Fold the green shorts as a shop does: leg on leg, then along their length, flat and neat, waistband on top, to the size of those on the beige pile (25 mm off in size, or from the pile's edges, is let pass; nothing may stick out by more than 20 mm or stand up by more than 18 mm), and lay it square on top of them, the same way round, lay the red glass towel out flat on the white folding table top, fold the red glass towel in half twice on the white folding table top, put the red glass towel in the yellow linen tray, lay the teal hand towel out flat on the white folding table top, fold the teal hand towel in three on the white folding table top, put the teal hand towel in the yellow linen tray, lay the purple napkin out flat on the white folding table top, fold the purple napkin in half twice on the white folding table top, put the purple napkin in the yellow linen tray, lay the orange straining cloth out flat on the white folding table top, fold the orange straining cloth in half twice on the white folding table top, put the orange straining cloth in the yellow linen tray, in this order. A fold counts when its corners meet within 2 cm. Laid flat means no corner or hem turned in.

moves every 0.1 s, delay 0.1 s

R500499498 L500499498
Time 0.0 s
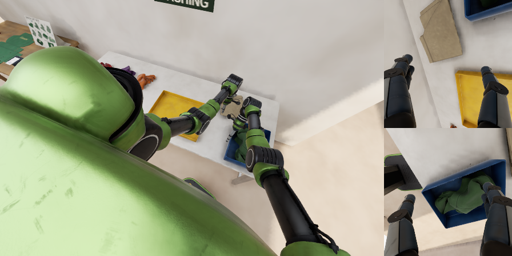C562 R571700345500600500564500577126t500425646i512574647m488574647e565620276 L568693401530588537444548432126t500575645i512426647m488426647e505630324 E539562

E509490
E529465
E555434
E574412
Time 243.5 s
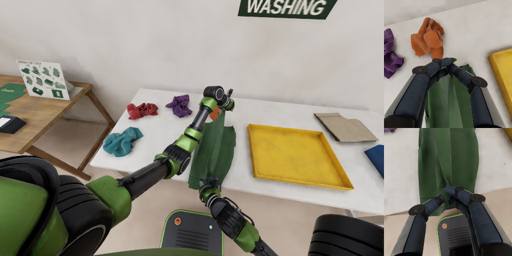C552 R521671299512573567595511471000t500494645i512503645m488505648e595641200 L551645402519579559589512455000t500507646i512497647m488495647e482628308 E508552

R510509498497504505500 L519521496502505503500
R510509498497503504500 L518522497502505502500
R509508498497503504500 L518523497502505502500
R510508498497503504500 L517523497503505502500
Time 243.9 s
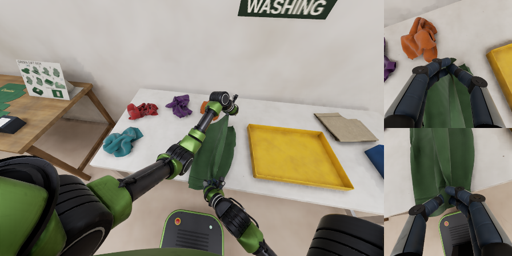C552 R525675299511576564593515466000t500494645i512503645m488505648e593639193 L558652401520578559585516450000t500507646i512497647m488495647e485627308 E508552

R509509498497503505500 L516523497503505502500
R508509498496503505500 L514523497502505502500
R506508498497503504500 L511520497502505502500
R504505498 L508516498
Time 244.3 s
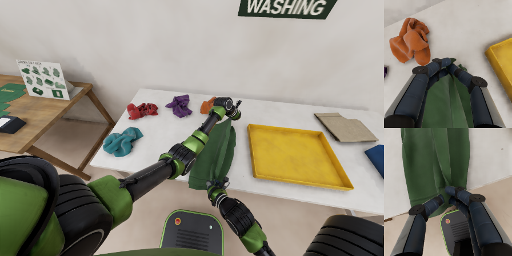C552 R529678298509579560591519462000t500495645i512503645m488505648e588637186 L564661401521577560582520446000t500507646i512497647m488495647e487626307 E508552

R502503498499501501500 L504510498501502501500
hold
hold
hold
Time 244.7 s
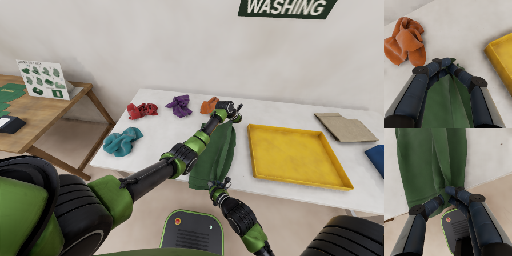C552 R530680298508581559589520460000t500495645i512503645m488505648e585637184 L567666400522577560579522443000t500507646i512497647m488495647e489625307 E508552

hold
hold
L499498500
R498500499 L499498501
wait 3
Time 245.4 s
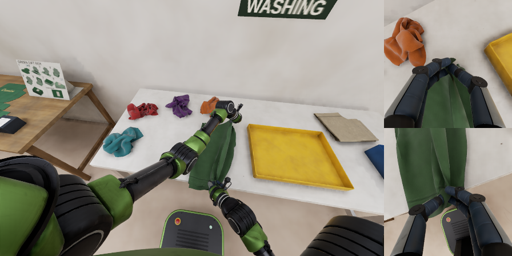C552 R530680298508581558589520460000t500495645i512503645m488505648e585637184 L567666401522577560579522443000t500507646i512497647m488495647e489624308 E508552

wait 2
R499500499 L500502499500501500500
R500501498499501501500 L501505498501502501500
R501503498 L503509498501503502500
R502505498 L504512497501504502500
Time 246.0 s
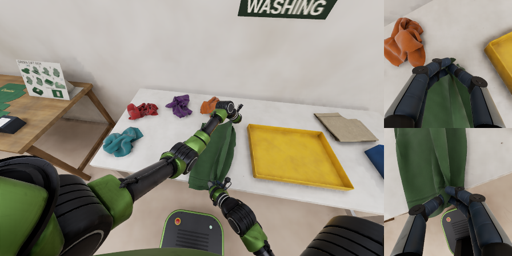C552 R530680298508581558589520460000t500495645i512503645m488505648e585637184 L567667400522577560578523442000t500507646i512497647m488495647e489624308 E508552

R502506498499500501500 L505514497501505502500
R502506497 L505516497501505503500
R502506497499500502500 L505516497501505503500
R502507497 L505515498501505503500
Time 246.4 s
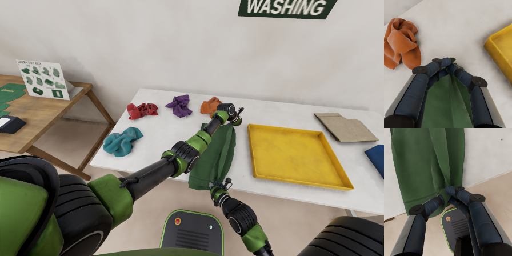C552 R531682297507582557589521459000t500495645i512503645m488505648e583636182 L569672400523577560574526438000t500507646i512497647m488495647e490622308 E508552

R502507498499501502500 L505515498501505503500
R502507498498501501500 L505515498502505503500
R502507498498501501500 L504516497502505503500
R502507498498500501500 L504516498503506502500
